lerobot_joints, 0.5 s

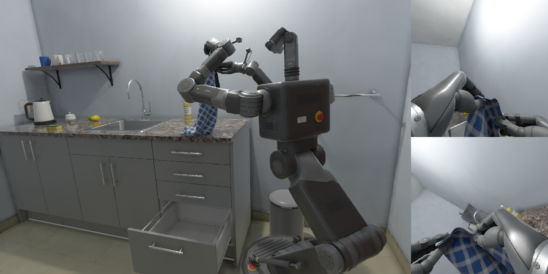R joints 81 10 -43 101 20 -58 133, 567 83 1326, 34 93 14, 94 -34 0, 0, tips 15 39 125, 20 52 126, 3 49 127, -12 47 122, -28 49 109. L joints 104 31 -48 110 22 -87 74, 543 123 1393, 86 -24 -44, -50 -31 -81, 0, tips 9 -38 124, 17 -50 125, 2 -51 127, -13 -47 121, -28 -49 110. Torso joints 252. Camera -811 829 1250, 88 -41 -24, -43 -90 -6
{"right_j1.pos": 81.4, "right_j2.pos": 10.4, "right_j3.pos": -42.7, "right_j4.pos": 101.0, "right_j5.pos": 20.0, "right_j6.pos": -58.0, "right_j7.pos": 133.4, "right_grip.pos": 0, "right_thumb_x.pos": 14.9, "right_thumb_y.pos": 39.4, "right_thumb_z.pos": 125.5, "right_index_x.pos": 20.3, "right_index_y.pos": 51.9, "right_index_z.pos": 126.1, "right_middle_x.pos": 3.0, "right_middle_y.pos": 48.8, "right_middle_z.pos": 126.6, "right_ring_x.pos": -12.4, "right_ring_y.pos": 47.3, "right_ring_z.pos": 122.0, "right_little_x.pos": -27.9, "right_little_y.pos": 48.9, "right_little_z.pos": 109.2, "left_j1.pos": 104.1, "left_j2.pos": 30.9, "left_j3.pos": -47.9, "left_j4.pos": 109.6, "left_j5.pos": 21.8, "left_j6.pos": -86.8, "left_j7.pos": 73.8, "left_grip.pos": 0, "left_thumb_x.pos": 9.0, "left_thumb_y.pos": -38.5, "left_thumb_z.pos": 124.5, "left_index_x.pos": 17.2, "left_index_y.pos": -50.5, "left_index_z.pos": 125.4, "left_middle_x.pos": 2.2, "left_middle_y.pos": -50.7, "left_middle_z.pos": 126.7, "left_ring_x.pos": -12.7, "left_ring_y.pos": -46.8, "left_ring_z.pos": 121.4, "left_little_x.pos": -28.0, "left_little_y.pos": -49.2, "left_little_z.pos": 109.6, "t1.pos": 251.7}

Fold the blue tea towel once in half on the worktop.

{"right_j1.pos": 81.4, "right_j2.pos": 10.4, "right_j3.pos": -42.7, "right_j4.pos": 101.0, "right_j5.pos": 20.0, "right_j6.pos": -58.0, "right_j7.pos": 133.4, "right_grip.pos": 0, "right_thumb_x.pos": 17.7, "right_thumb_y.pos": 65.5, "right_thumb_z.pos": 115.0, "right_index_x.pos": 19.6, "right_index_y.pos": 38.5, "right_index_z.pos": 120.7, "right_middle_x.pos": 4.6, "right_middle_y.pos": 40.3, "right_middle_z.pos": 122.2, "right_ring_x.pos": -12.4, "right_ring_y.pos": 47.2, "right_ring_z.pos": 122.0, "right_little_x.pos": -27.5, "right_little_y.pos": 49.4, "right_little_z.pos": 109.1, "left_j1.pos": 104.1, "left_j2.pos": 30.9, "left_j3.pos": -47.9, "left_j4.pos": 109.6, "left_j5.pos": 21.8, "left_j6.pos": -86.8, "left_j7.pos": 73.8, "left_grip.pos": 0, "left_thumb_x.pos": 17.3, "left_thumb_y.pos": -63.3, "left_thumb_z.pos": 114.8, "left_index_x.pos": 19.2, "left_index_y.pos": -35.9, "left_index_z.pos": 119.9, "left_middle_x.pos": 4.3, "left_middle_y.pos": -41.7, "left_middle_z.pos": 121.7, "left_ring_x.pos": -12.6, "left_ring_y.pos": -46.9, "left_ring_z.pos": 121.7, "left_little_x.pos": -27.9, "left_little_y.pos": -49.6, "left_little_z.pos": 109.6, "t1.pos": 251.7}
